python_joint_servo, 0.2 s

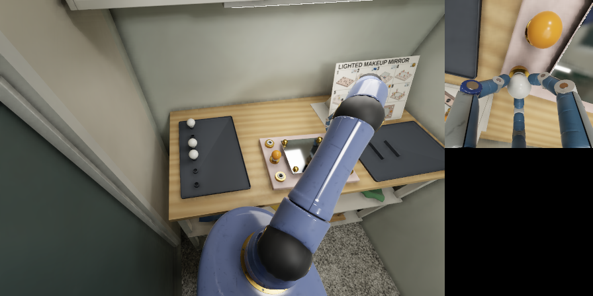R joints 43 57 -3 55 3 68 -125, 495 -434 69, 0 0 -100, 21 98 0, 33, tips 0 -24 146, 22 12 146, -21 12 146. Torso joints 531. Base. Camera 13 140 707, 59 -9 -80, -15 -99 0
arm.servo_j([0.757, 0.986, -0.061, 0.963, 0.055, 1.195, -2.175])
arm.gripper.move(0.033)
arm.move_thumb(0.000, -0.024, 0.146)
arm.move_index(0.022, 0.012, 0.146)
arm.move_middle(-0.021, 0.012, 0.146)
torso.move(0.531)
base.move(0.000, 0.000, 0.000)

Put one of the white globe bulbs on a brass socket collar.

arm.servo_j([0.758, 0.996, -0.060, 0.963, 0.055, 1.186, -2.174])
arm.gripper.move(0.018)
arm.move_thumb(0.000, -0.010, 0.140)
arm.move_index(0.004, 0.002, 0.137)
arm.move_middle(-0.002, 0.001, 0.136)
